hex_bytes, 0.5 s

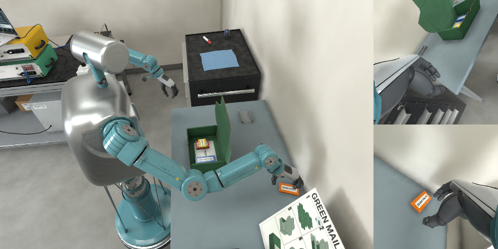R 322 909 529, -1 100 1, 99 2 -15, 64, tips 15 7 124, 21 86 125, 4 86 126. L -183 871 1134, 0 100 0, -93 0 38, 23, tips 15 -28 124, 21 -66 125, 4 -66 125. Base. Camera 988, -7 70 71, 100 9 0

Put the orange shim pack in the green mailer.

8D693182C7F081298E54D800800800800800800800800800800800800800800800C10800800800800800800800800800800800800
